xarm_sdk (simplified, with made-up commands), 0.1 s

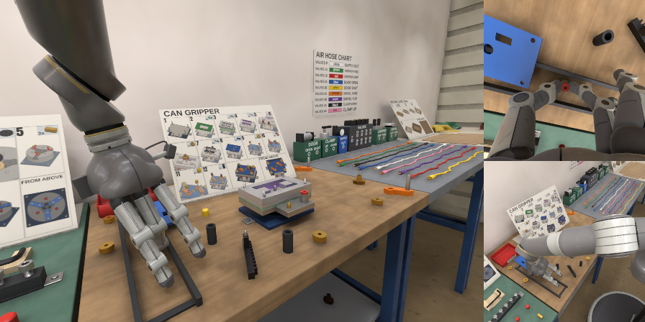R 544 313 28, 1 -19 -98, -95 -30 5, 8, tips 0 -15 175, 30 97 175, 0 16 177, -30 100 174. Base. Camera 153 340 241, 85 -48 -22, -50 -86 -6
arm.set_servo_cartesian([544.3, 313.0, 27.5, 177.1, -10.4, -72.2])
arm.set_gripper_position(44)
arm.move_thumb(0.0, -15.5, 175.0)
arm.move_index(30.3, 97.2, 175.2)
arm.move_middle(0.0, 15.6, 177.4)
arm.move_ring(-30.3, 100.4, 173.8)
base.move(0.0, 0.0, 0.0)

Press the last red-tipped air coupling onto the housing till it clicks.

arm.set_servo_cartesian([543.6, 312.6, 40.4, 177.1, -10.4, -72.2])
arm.set_gripper_position(0)
arm.move_thumb(0.0, 1.4, 167.2)
arm.move_index(30.3, 94.8, 176.0)
arm.move_middle(0.0, -12.0, 164.4)
arm.move_ring(-30.3, 95.4, 175.8)
